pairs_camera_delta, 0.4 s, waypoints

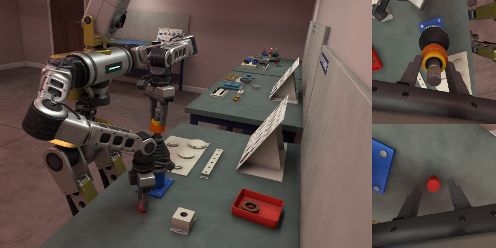R -140 253 987, -7 93 36, 35 36 -87, 50. L -96 -18 1046, -7 93 35, -64 -31 70, 46. Base. Camera 632, 7 -93 -35

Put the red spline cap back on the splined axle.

R: position x=-1 y=+17 z=+7 rotation rx=+0.1 ry=-0.6 rz=+0.1 grip=-50 | L: position x=+0 y=-3 z=-1 rotation rx=+0.0 ry=+0.2 rz=+0.0 grip=+49 | base forward=+0 left=+0 turn_left=+0.0
